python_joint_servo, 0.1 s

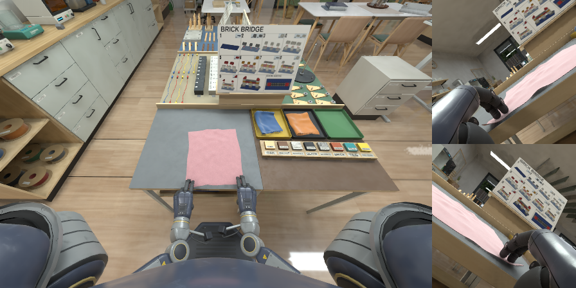R joints -35 -37 -12 97 -111 -49 120, 330 -107 -16, 68 0 -73, 73 0 68, 67, tips 15 6 124, 23 88 125, 6 88 126, -10 41 66, -22 39 59. L joints -38 -39 -13 97 -111 -53 121, 311 113 -16, 69 0 -73, -73 0 -69, 66, tips 15 -7 124, 24 -88 125, 7 -88 125, -10 -40 66, -21 -39 60. Torso joints 534. Base. Head 0 54. Camera 103 0 645, 58 0 -81, 0 -100 0
right.servo_j([-0.608, -0.639, -0.208, 1.692, -1.934, -0.854, 2.089])
right.gripper.move(0.067)
right.move_thumb(0.015, 0.006, 0.124)
right.move_index(0.023, 0.088, 0.125)
right.move_middle(0.006, 0.088, 0.126)
right.move_ring(-0.010, 0.041, 0.066)
right.move_little(-0.022, 0.039, 0.059)
left.servo_j([-0.668, -0.682, -0.221, 1.700, -1.929, -0.932, 2.115])
left.gripper.move(0.066)
left.move_thumb(0.015, -0.007, 0.124)
left.move_index(0.024, -0.088, 0.125)
left.move_middle(0.007, -0.088, 0.125)
left.move_ring(-0.010, -0.040, 0.066)
left.move_little(-0.021, -0.039, 0.060)
torso.move(0.534)
base.move(0.000, 0.000, 0.000)
head.move(0.001, 0.949)

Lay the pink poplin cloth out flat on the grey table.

right.servo_j([-0.612, -0.656, -0.225, 1.694, -1.941, -0.876, 2.097])
right.gripper.move(0.064)
right.move_index(0.023, 0.085, 0.125)
right.move_middle(0.006, 0.085, 0.126)
right.move_little(-0.021, 0.039, 0.059)
left.servo_j([-0.667, -0.690, -0.234, 1.703, -1.929, -0.943, 2.112])
left.gripper.move(0.064)
left.move_index(0.024, -0.085, 0.125)
left.move_middle(0.007, -0.086, 0.125)
left.move_little(-0.022, -0.039, 0.060)
